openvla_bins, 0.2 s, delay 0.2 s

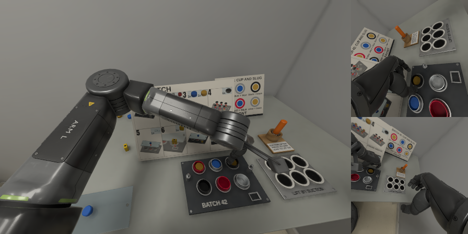R 362 81 124, 4 76 65, 29 -63 72, 60, tips 15 10 124, 21 85 126, 4 85 125, -12 85 122, -27 83 111. L 220 142 425, 4 76 65, -79 42 -44, 32, tips 15 -14 124, 15 -78 126, 6 -44 67, -10 -40 59, -22 -41 53. Base. Camera 462, -5 -76 -65

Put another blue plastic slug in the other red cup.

128 128 128 128 128 128 160 128 128 128 128 128 128 128 128 128 128 128 128 128 128 128 128 127 126 128 128 128 91 128 128 128 128 128 128 128 128 129 128 128 129 128 128 129 128 128 128
